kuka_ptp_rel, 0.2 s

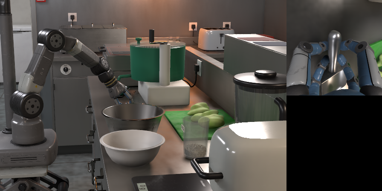R joints -31 19 107 -33 25 102, 456 204 913, 56 6 -83, 61 -70 36, 23, tips 0 -21 123, 20 0 122, 0 16 122, -20 0 123. Torso joints 119. Camera 212 -1912 1456, 14 96 -23, 99 -15 0

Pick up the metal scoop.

PTP_REL {A1 0.15, A2 -2.16, A3 -1.28, A4 3.60, A5 2.44, A6 -3.92}
GRIP(8.0)
